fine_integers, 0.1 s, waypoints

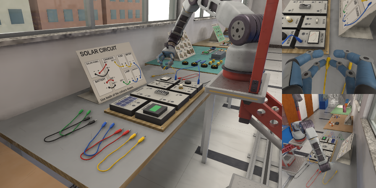R 757 -263 100, -2 67 -74, 100 4 1, 22, tips 18 -20 130, 18 18 128, -18 8 144, -18 -15 146. Base. Camera 128 991 451, 51 -78 -37, -84 -54 -1
75735,-26330,10029,-17523,-18291,-6913,2197,1842,-1980,13050,1842,1817,12794,-1842,783,14368,-1842,-1531,14635,0,0,0

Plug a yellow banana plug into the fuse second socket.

74376,-19710,12806,-18034,-20738,-4612,2153,1842,-2046,13025,1842,1738,12787,-1842,59,14019,-1842,-711,14377,-1,0,0
